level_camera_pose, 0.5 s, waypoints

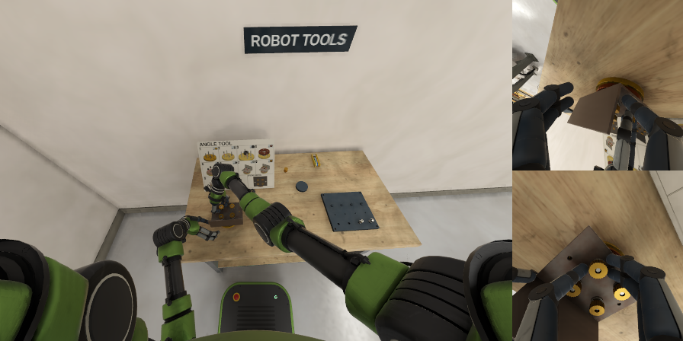R -181 819 403, 0 100 0, 50 0 86, 26, tips 0 -22 146, 12 21 147, -12 21 147. L -208 800 285, 61 77 17, -58 29 76, 69, tips 0 44 145, 12 -42 146, -12 -42 147. Base. Head 0 52. Camera 887, 0 78 62, 100 0 0
R455705351500600500550500586026t500500500i500500500m500500500 L448700321561577517442529576069t500500500i500500500m500500500 B500500500 E500500

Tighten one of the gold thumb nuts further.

R455705351500600500562500578000t500509500i500491500m500491500 Lt500499500
